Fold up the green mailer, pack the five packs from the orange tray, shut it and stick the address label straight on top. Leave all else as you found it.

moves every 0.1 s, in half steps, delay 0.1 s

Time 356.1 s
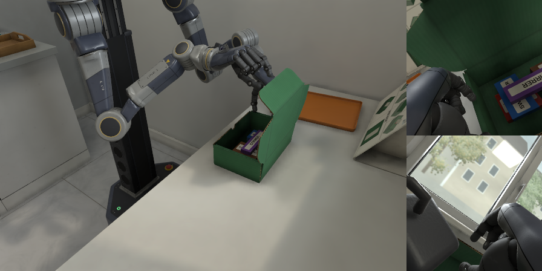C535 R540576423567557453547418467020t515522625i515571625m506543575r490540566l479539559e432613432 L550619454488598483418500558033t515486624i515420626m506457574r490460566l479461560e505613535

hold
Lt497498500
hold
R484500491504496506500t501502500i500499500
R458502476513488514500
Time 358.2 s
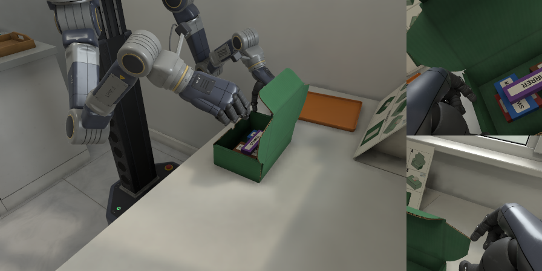C535 R520581383539584538582487445018t515524625i515571625m506543575r490540566l479539559e428594402 L550619454488598483418500558032t515486624i515421625m506457574r490460566l479461560e505613535

R539532460532502501500
R552556481529502493500
R546556498521502492500 Li499498500
R523530503
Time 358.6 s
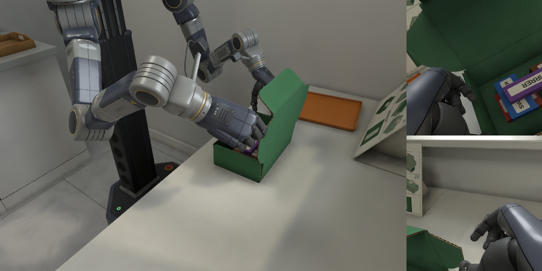C535 R529589377539572557582500443018t515524625i515571625m506543575r490540566l479539559e433593402 L550619454488598483418500558032t515486624i515422625m506457574r490460566l479461560e505613535

R505506504501502498500
Lt499498500i500498500
R499500502
hold
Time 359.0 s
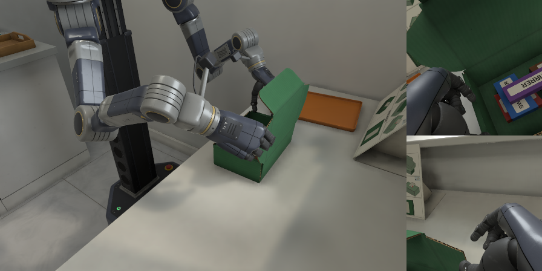C535 R531591377541571558582500442018t515524625i515571625m506543575r490540566l479539559e433593403 L550619454488598483418500558032t515485624i515421625m506457574r490460566l479461560e505613535

Li500498500
R502500501
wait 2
R501500503
hold
R502502505
R509510515
R516520524
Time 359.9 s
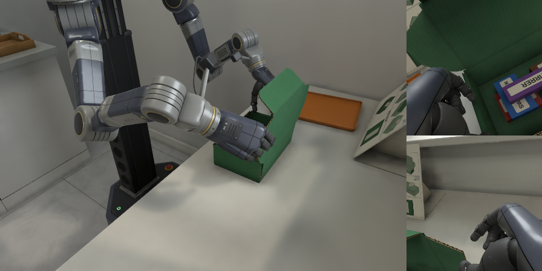C535 R531592378541571558581500442018t515524625i515571625m506543575r490540566l479539559e433594403 L550619454488598483418500558032t515485624i515421625m506457574r490460566l479461560e505613535

R518526529 Lt500499501i500498501
R516526529
R512516518
hold
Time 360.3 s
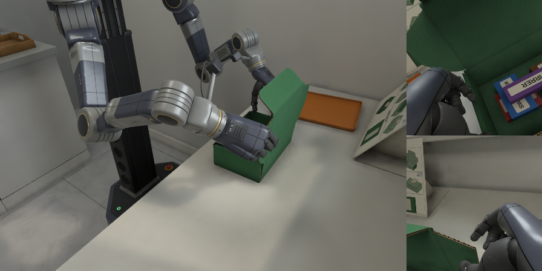C535 R535597383541571558582500442018t515524625i515571625m506543575r490540566l479539559e434597406 L550619454488598483418500558031t515485625i515421626m506457574r490460566l479461560e505613535

Lt499499500
hold
Rt500504500i500496500 Li499497500
Rt500505500i500495500
Ri500495500 Lt499499499i499497499
